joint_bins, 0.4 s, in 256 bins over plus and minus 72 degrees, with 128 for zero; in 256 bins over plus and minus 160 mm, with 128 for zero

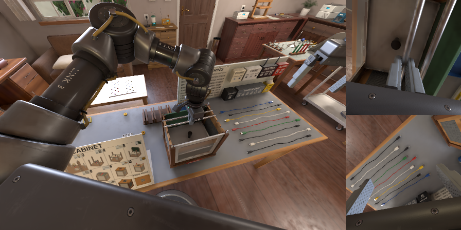R joints 142 33 -132 89 -84 42 132, 520 -361 1232, 0 0 -100, 0 100 0, 110. L joints 109 -1 -110 97 -68 16 125, 477 0 1001, 0 0 -100, 89 46 0, 9. Torso joints 763. Base. Head 12 50. Camera 125 15 1454, 63 13 -77, 21 -98 0

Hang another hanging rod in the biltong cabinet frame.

128 128 128 128 128 128 128 255 128 128 128 128 128 128 128 43 128 128 128 128 128 128
